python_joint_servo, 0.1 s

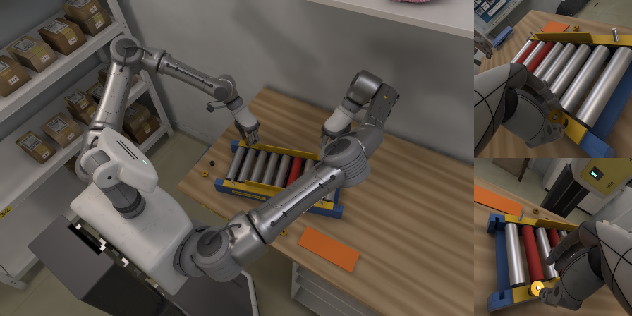R joints 94 44 -111 41 -38 110 29, 665 -264 157, 0 0 -100, -94 34 0, 36, tips 14 24 134, 25 77 135, 7 76 135, -11 43 71. L joints 104 51 -105 108 136 -35 -51, 566 50 95, -1 0 -100, 16 99 0, 18, tips 16 -33 134, 25 -68 136, 7 -67 135, -11 -46 60. Torso joints 631. Base. Camera -41 -505 1103, 41 43 -80, 59 -80 -12
right.servo_j([1.643, 0.775, -1.932, 0.717, -0.671, 1.921, 0.513])
right.gripper.move(0.036)
right.move_thumb(0.014, 0.024, 0.134)
right.move_index(0.025, 0.077, 0.135)
right.move_middle(0.007, 0.076, 0.135)
right.move_ring(-0.011, 0.043, 0.071)
left.servo_j([1.820, 0.896, -1.832, 1.892, 2.376, -0.603, -0.882])
left.gripper.move(0.018)
left.move_thumb(0.016, -0.033, 0.134)
left.move_index(0.025, -0.068, 0.136)
left.move_middle(0.007, -0.067, 0.135)
left.move_ring(-0.011, -0.046, 0.060)
torso.move(0.631)
base.move(0.000, 0.000, 0.000)

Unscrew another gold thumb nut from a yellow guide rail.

right.servo_j([1.642, 0.775, -1.932, 0.716, -0.672, 1.921, 0.511])
right.move_index(0.026, 0.077, 0.135)
right.move_ring(-0.011, 0.043, 0.070)
left.servo_j([2.074, 0.812, -2.185, 2.042, 2.348, -0.168, -0.497])
left.gripper.move(0.003)
left.move_thumb(0.019, -0.065, 0.121)
left.move_index(0.023, -0.052, 0.130)
left.move_middle(0.006, -0.054, 0.129)
